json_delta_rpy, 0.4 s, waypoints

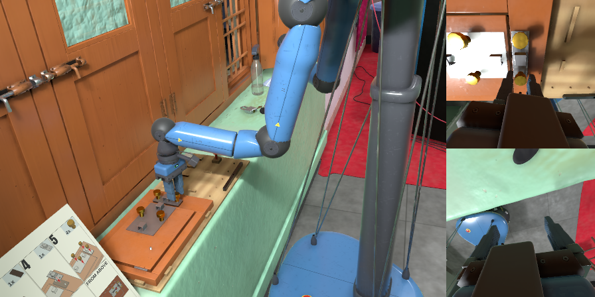R 379 -481 133, 0 0 -100, 0 -100 0, 94. L 463 324 76, 0 0 -100, -11 -99 0, 30. Base. Camera -230 1166 791, 45 -76 -47, -88 -47 -9

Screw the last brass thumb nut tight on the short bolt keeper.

{"right": {"position": {"x": -0.3, "y": -0.7, "z": -0.4}}, "left": {"rotation": {"roll": 0.1, "pitch": -0.1, "yaw": 55.0}}}
